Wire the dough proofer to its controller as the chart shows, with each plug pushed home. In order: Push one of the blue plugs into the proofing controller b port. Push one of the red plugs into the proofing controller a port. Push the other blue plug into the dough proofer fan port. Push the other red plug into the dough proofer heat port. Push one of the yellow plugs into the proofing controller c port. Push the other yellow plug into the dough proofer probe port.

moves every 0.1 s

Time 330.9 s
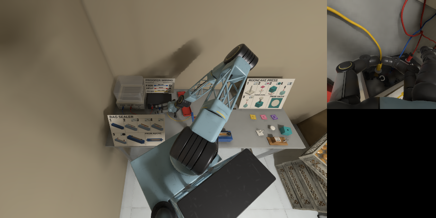C557 R506767413451585520413453484001t500484658i530606670m500509659r470608670e594607388 E468557

R500498501i500493504
R501498501i500493504m500490494
R501498502t500509496i500494503m500488493
Rt500510495i500495502m500486492
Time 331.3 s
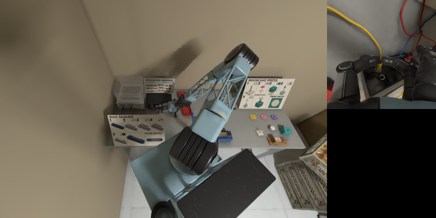C557 R506766413451585520413453484001t500485658i530598675m500509659r470604673e595606387 E468557

R500499503t500511494m500484490
R499499504t500512493m500482488
R499499505t500513492m500480487
R500499505
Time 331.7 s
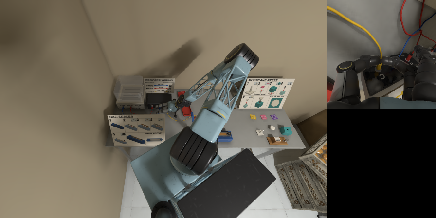C557 R506766413451585520413453484000t500485657i530594676m500509659r470603673e594606388 E468557

R500500506
R500500506t500513493
R500500507
hold
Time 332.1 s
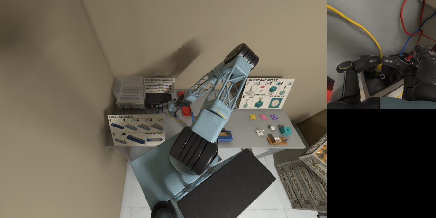C557 R506766414451585520413453484000t500486657i530594676m500509659r470603673e595606388 E468557

R500499507
R500499506
R500499506
hold
